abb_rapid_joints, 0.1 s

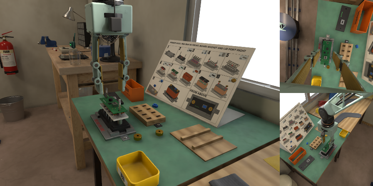R joints 13 42 98 0 40 78, 819 -179 142, 0 0 -100, 100 -1 0, 61. Torso joints 155. Camera 620 -735 325, 46 82 -34, 88 -48 2
MoveAbsJ [12.8,42.5,97.7,-0.1,39.7,77.8], vmax, fine, tool0;
g_MoveTo 60.6;
Set_torso [155.0];

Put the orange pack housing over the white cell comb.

MoveAbsJ [11.2,42.4,95.0,-0.2,42.9,79.4], vmax, fine, tool0;
g_MoveTo 74.6;
